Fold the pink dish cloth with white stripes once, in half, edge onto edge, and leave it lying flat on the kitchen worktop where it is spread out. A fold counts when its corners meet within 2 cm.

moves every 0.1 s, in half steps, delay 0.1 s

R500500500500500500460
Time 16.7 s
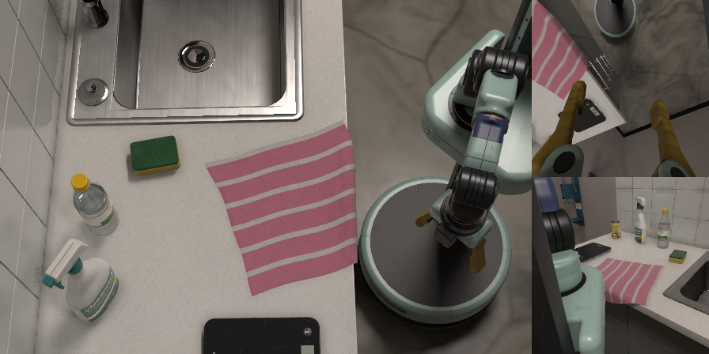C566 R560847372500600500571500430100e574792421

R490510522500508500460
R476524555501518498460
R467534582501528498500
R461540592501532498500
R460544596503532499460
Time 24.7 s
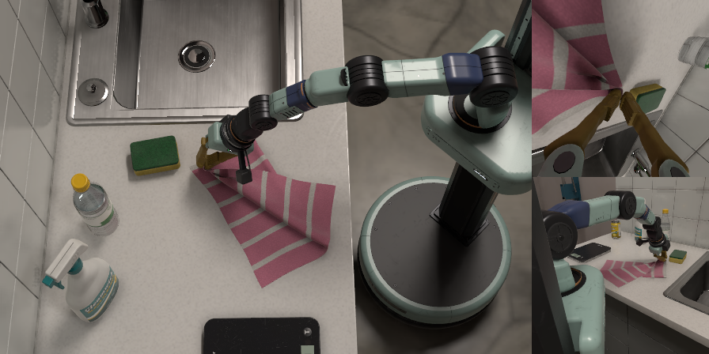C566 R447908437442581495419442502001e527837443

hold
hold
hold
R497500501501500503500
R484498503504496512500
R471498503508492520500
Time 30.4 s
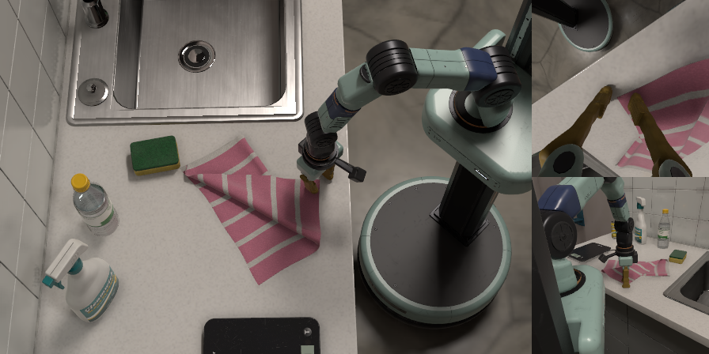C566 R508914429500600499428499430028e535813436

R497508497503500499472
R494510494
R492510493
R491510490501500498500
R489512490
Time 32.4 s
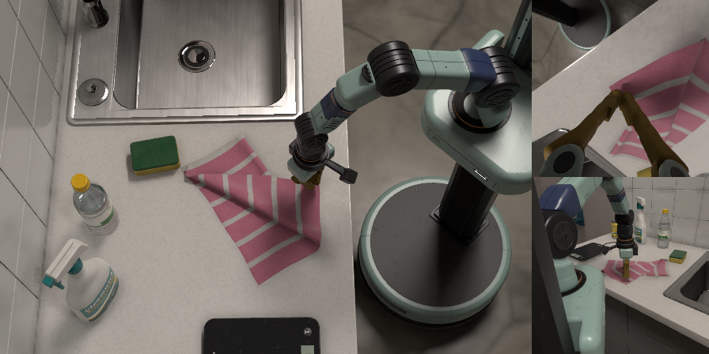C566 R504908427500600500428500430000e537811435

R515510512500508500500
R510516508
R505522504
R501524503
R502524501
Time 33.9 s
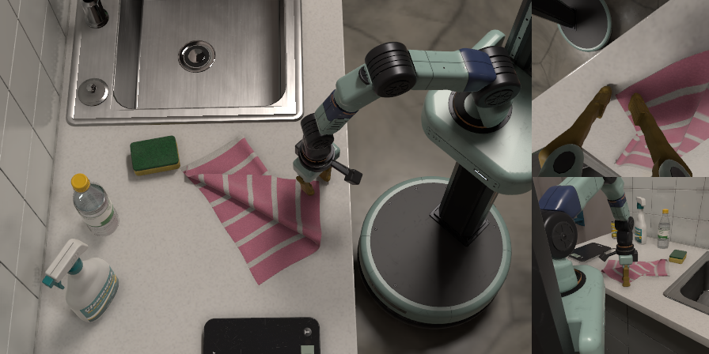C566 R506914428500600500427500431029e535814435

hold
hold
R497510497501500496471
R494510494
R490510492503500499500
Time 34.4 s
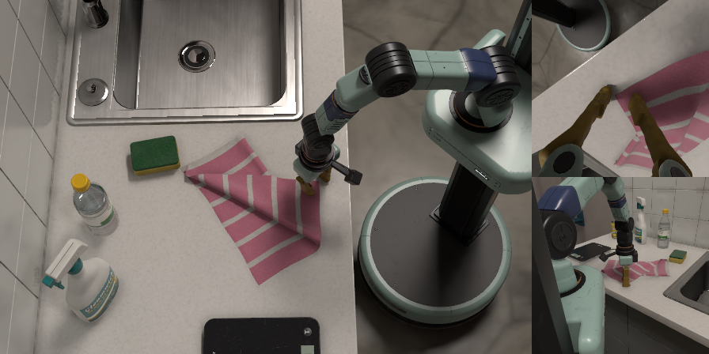C566 R505914427500600499427499432028e535814435

R489512490
R489512490
R492512493
hold
hold
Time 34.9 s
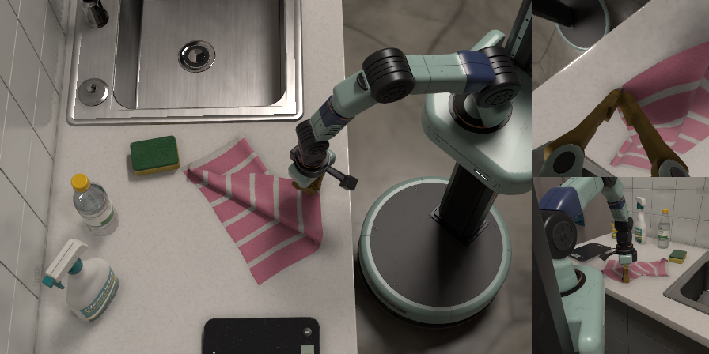C566 R503914426499600500427500432000e534816434

hold
R493478491499498502500
R488450481498494506500
R482428468497490509500
R475420457493486513500
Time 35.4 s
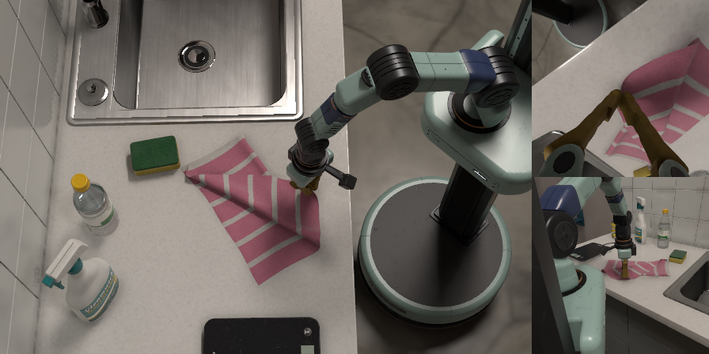C566 R501905422496600499430496429000e538810433

R467424444492486516500
R462434434492486516500
R454450425495484515500
R451464417495484515500
R451486417492486516500
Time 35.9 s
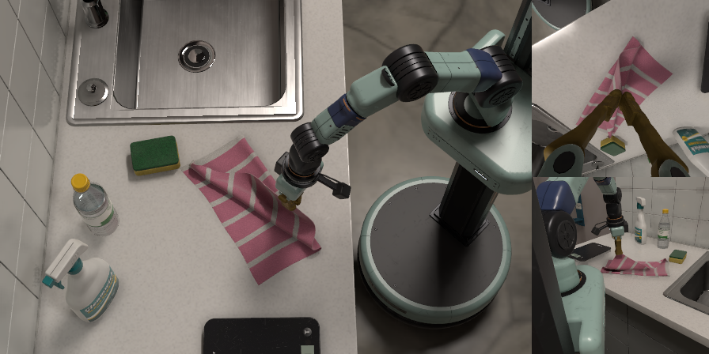C566 R491890404482598492442483420000e542808428

R457502423493488514500
R474504453495492509500
R489502483
R496500499
hold
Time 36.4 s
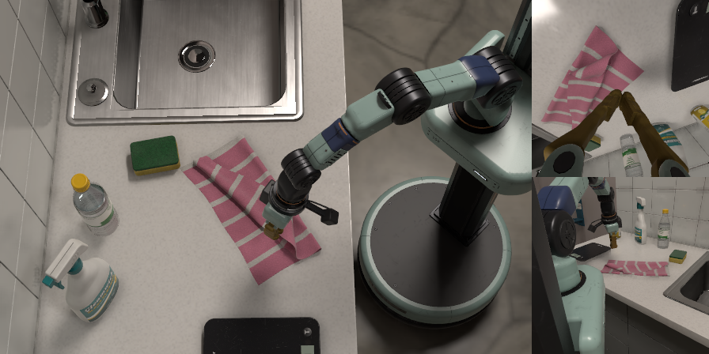C566 R485890393477597488448477418000e540814423

hold
R499504504497516497533
R499508508496532494500
R500510511494538492500
R502510511494536492500
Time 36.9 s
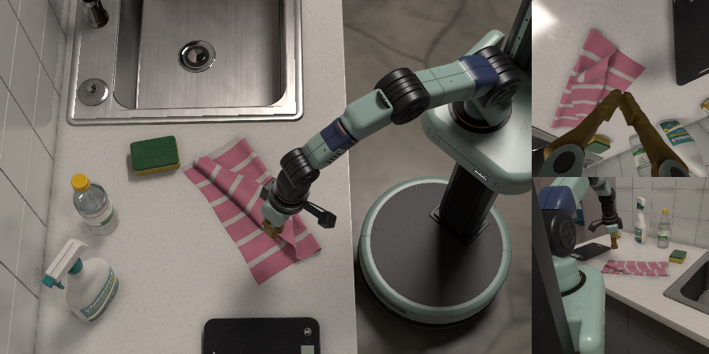C566 R485891395478597489433477430000e539815423

R502510511496536492500
R501512509497538490500
R500512506495538490500
R499512508494538492500
R501512509496536492500
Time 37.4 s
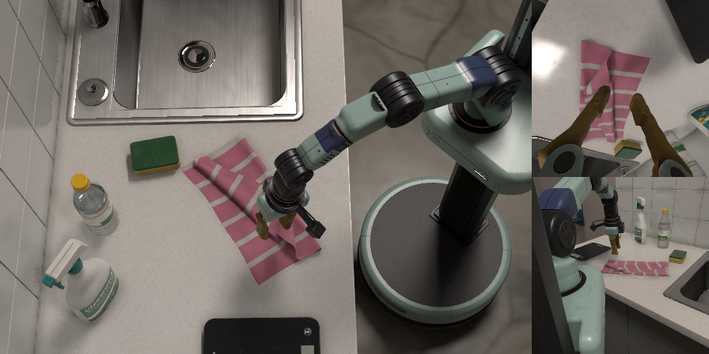C566 R485894397483598491413481455033e538817423

R502512507496536492500
R502512507494538492500
R500512506494538492500
R500512506496536492500
R500512506496536492500
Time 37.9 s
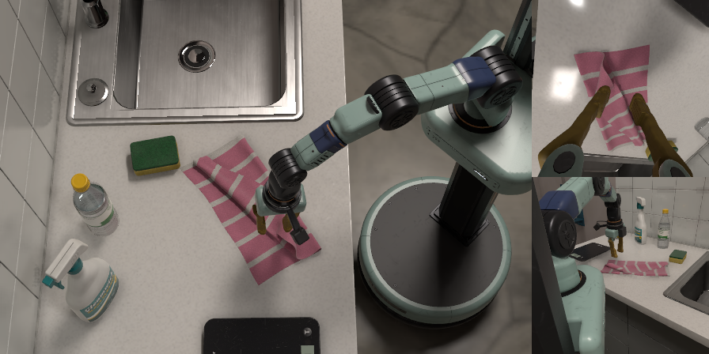C566 R485898399488599493401487492033e535821424

R502512507494538492500
R502514505495538490500
R501514504496536492500
R501512504496536492500
R501512504494538492500
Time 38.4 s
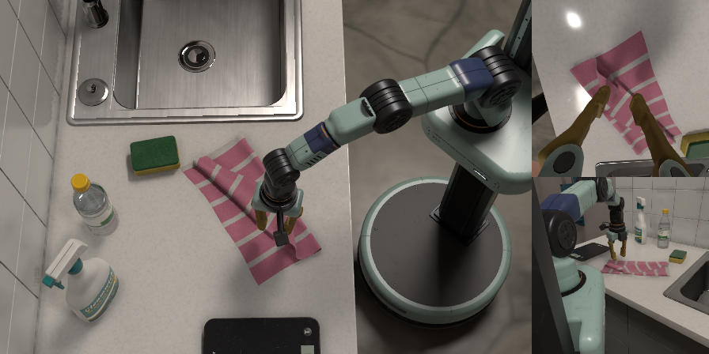C566 R486901400493599492404496526033e534826425

R501512504494534492500
R501508504498522495500
R499502502
hold
hold
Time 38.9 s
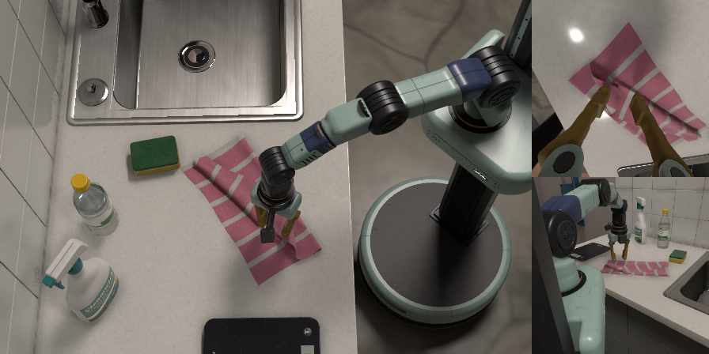C566 R486903401496599491410500543033e533828425

R496522505505500504500
R493542508511500506500
R494540506509500505500
R497530501
R500522500
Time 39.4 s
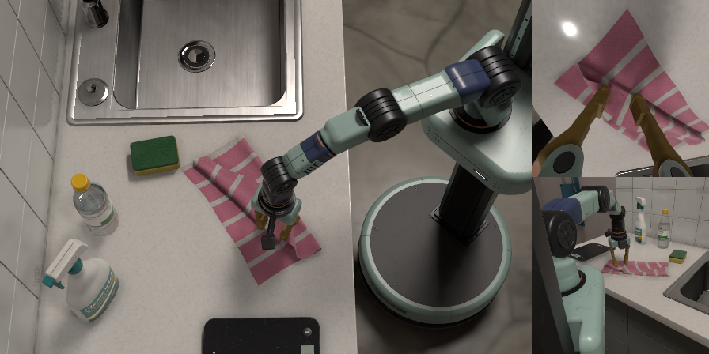C566 R485911402493600496410495543033e532833424

R500516500
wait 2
R500502500
hold
R500502500500500500490
R505502498500500500490
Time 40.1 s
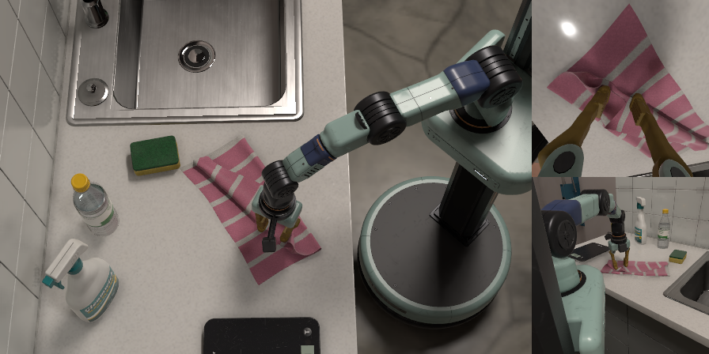C566 R485913402492600496410495543033e532834424

R512502496500500500490
R515502493
R513502492500500500490
R510502495500500500490
R505502498500500500491
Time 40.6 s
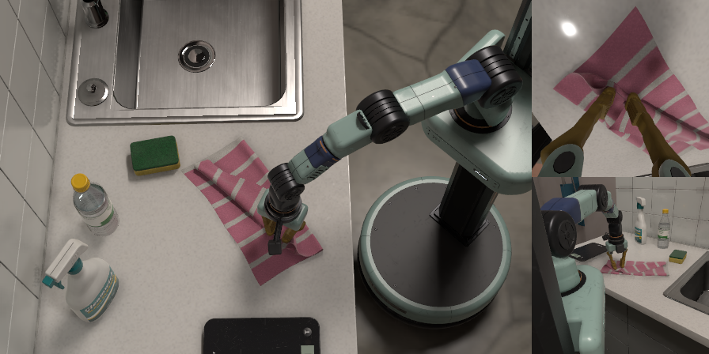C566 R488913401492600496410495543014e533831423

R501500498500500500494
hold
R500500500500500500495
hold
hold
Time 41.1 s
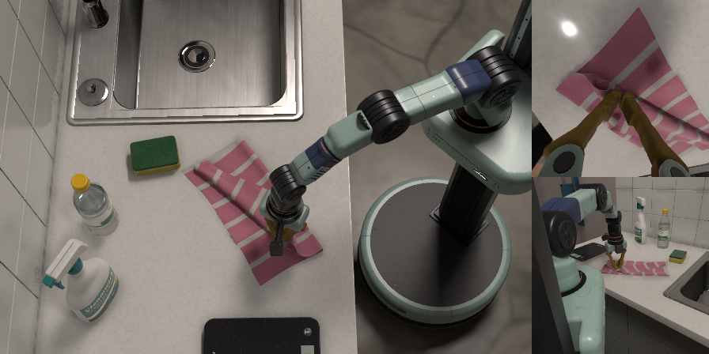C566 R488913400492600496410495543001e533831423

hold
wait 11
R500498500500498500500
R500484500501490503500
R499470497501482504500
R499466497502474505500
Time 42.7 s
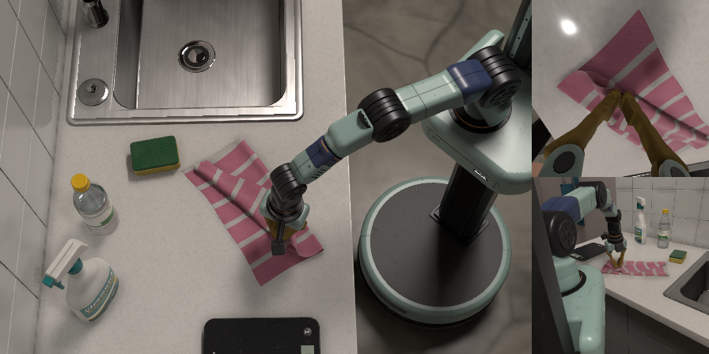C566 R488911400491600496408493538001e534829423

R499468497502468505500
R499470496502464507500
R499470496504464508500
R498470495504466508500
R498470495502466507500
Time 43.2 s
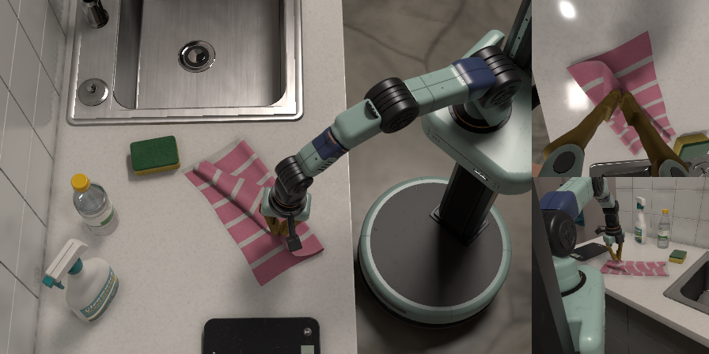C566 R488902399486599495401487508001e536821423

R498470493502464507500
R497470490502464507500
R496472488504466506500
R496474488504466506500
R495476483502464507500
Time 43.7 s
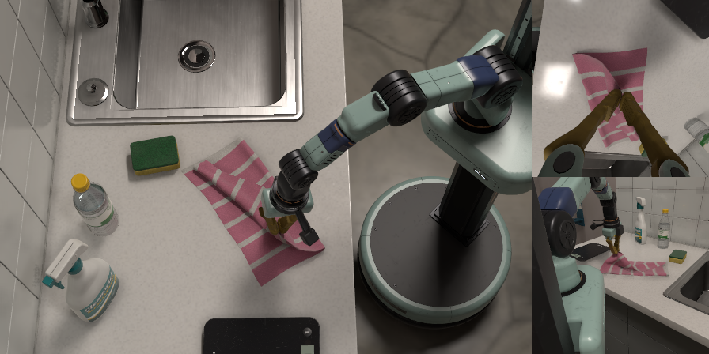C566 R487893396482598492406480473001e539815423

R494482481502468507500
R496490486501480504500
hold
hold
hold
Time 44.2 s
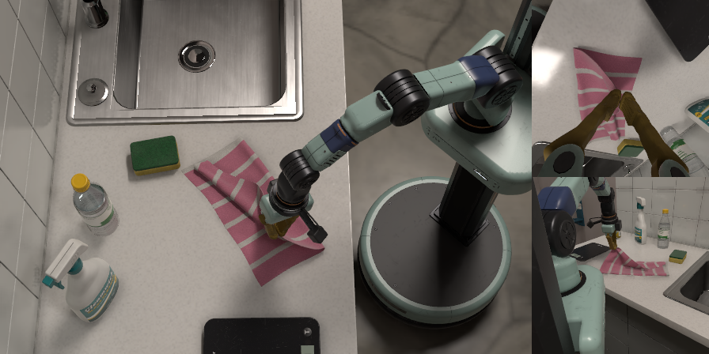C566 R486891393480597489412477458001e539815423

R493510483502486505500
R485520465503470510500
R483526458502464511500
R482528460502466511500
R485532463504466512500
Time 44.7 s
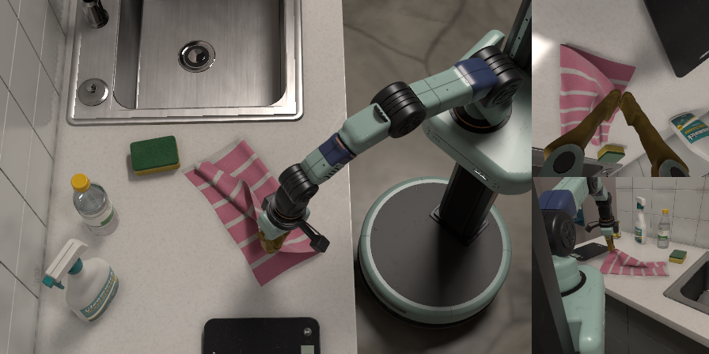C566 R483896386476596486426472439001e538822419

R486536468504464514500
R487540470502464513500
R488542473502466513500
R490542480502466511500
R493538485502470511500
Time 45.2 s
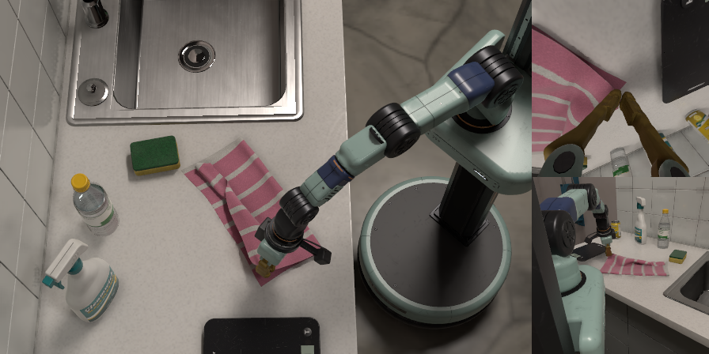C566 R480906378471594481450468420001e537831416

R496524492502482507500
hold
hold
hold
R498500499500500500527
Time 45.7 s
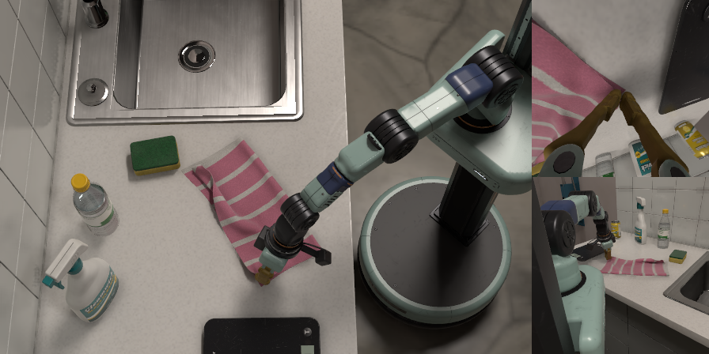C566 R480910377469593479460468414001e537835416

hold
R500500500
hold
hold
hold
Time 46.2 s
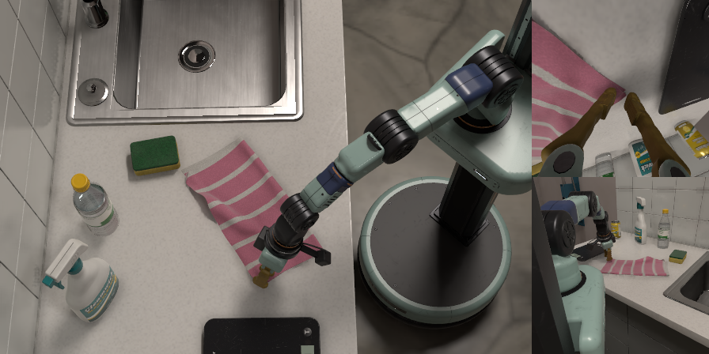C566 R480910377469593479460468414028e537835416

hold
R490500492495500507500
R476502483491500514500
R474502478488500515500
R481498476488500515500
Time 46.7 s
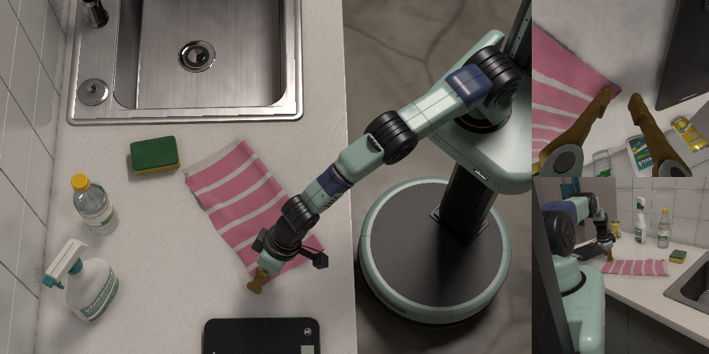C566 R476910374463589474463460416028e536837416

R490500481492500510500
R497504490
R501506498
hold
R499488502
